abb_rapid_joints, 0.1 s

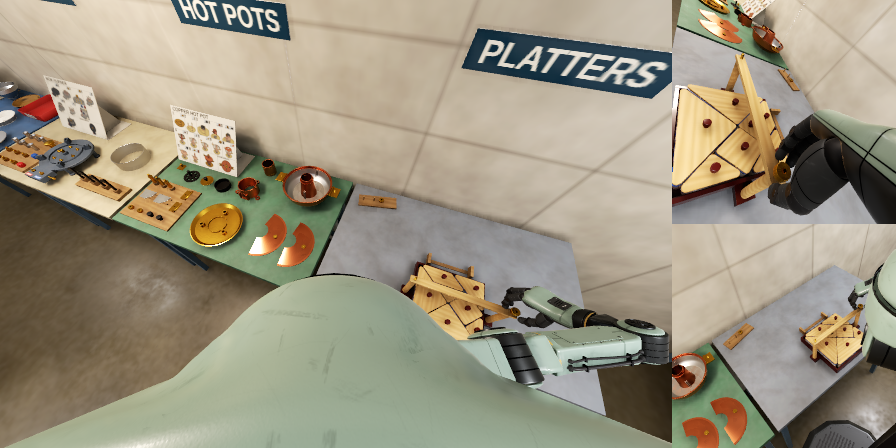R joints 85 46 43 35 -100 -106, 243 -593 1000, 0 -1 -100, 92 40 0, 34, tips 19 30 149, 31 83 150, 8 83 149, -13 49 79. Torso joints 808. Base. Camera 99 -2 1775, 54 -1 -84, -1 -100 0
MoveAbsJ [85.0,46.3,43.3,35.4,-100.4,-105.5], vmax, fine, tool0;
g_MoveTo 34.2;
Set_thumb [18.9,29.7,148.5];
Set_index [30.9,82.7,149.7];
Set_middle [8.4,83.2,149.5];
Set_ring [-13.4,48.6,79.4];
Set_torso [808.4];
Set_base [0.0,0.0,0.0];

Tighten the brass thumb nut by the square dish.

MoveAbsJ [84.7,49.7,36.5,34.4,-100.6,-110.8], vmax, fine, tool0;
g_MoveTo 34.3;
Set_thumb [19.0,29.5,148.5];
Set_index [30.8,82.9,149.5];
Set_middle [8.4,83.4,149.3];
Set_ring [-13.4,48.5,79.0];
Set_base [-0.1,0.0,0.0];
